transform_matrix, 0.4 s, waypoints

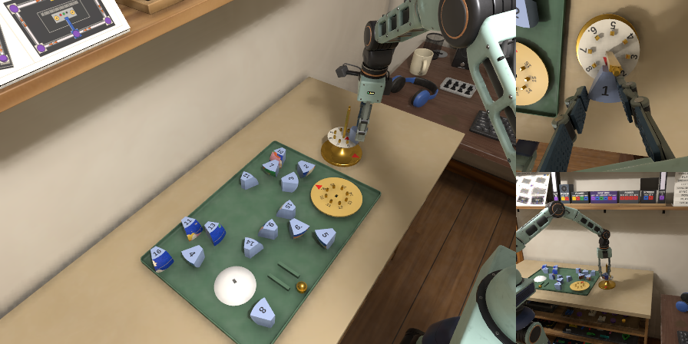R 494 -387 124, 0 0 -100, 44 -90 0, 43. Base. Camera 198 425 791, 45 -53 -72, -78 -63 -3
matrix: 0.900 0.436 -0.002 0.494 0.436 -0.900 0.000 -0.387 -0.002 -0.001 -1.000 0.124; gripper: 0.043
base: 0.000 0.000 0.000

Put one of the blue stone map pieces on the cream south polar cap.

matrix: 0.900 0.436 -0.001 0.494 0.436 -0.900 0.000 -0.387 -0.001 0.000 -1.000 0.120; gripper: 0.033
base: 0.000 0.000 0.001
